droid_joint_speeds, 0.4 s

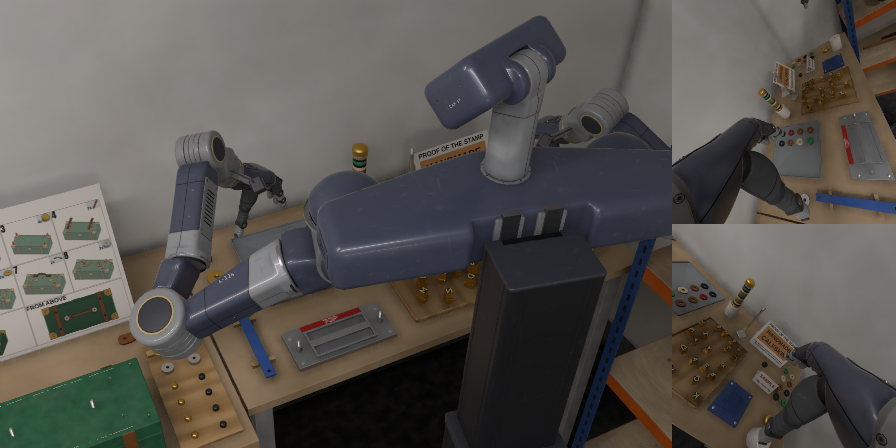R joints 83 68 -71 129 63 -82 18, 407 -269 1129, 10 -9 -99, 95 29 7, 96, tips 15 -12 123, 21 106 124, 4 106 125, -13 107 122, -28 104 102. L joints 85 69 -71 107 95 -82 -33, 403 300 1106, 0 0 -100, -63 78 0, 96, tips 15 12 123, 21 -106 124, 4 -106 125, -13 -107 122, -28 -104 102. Torso joints 685. Base. Camera -804 438 2147, 73 -17 -66, -23 -97 0

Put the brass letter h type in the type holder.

[0.31, -0.03, -0.20, 0.17, 0.19, 0.08, 0.02, 0.00, 0.000, 0.000, 0.000, 0.000, 0.000, 0.000, 0.000, 0.000, 0.000, 0.000, 0.000, 0.000, 0.000, 0.000, 0.000, 0.00, 0.00, 0.00, 0.00, 0.00, 0.00, 0.00, 0.00, 0.000, 0.000, 0.000, 0.000, 0.000, 0.000, 0.000, 0.000, 0.000, 0.000, 0.000, 0.000, 0.000, 0.000, 0.000, 0.000, 0.000, 0.000, 0.000]
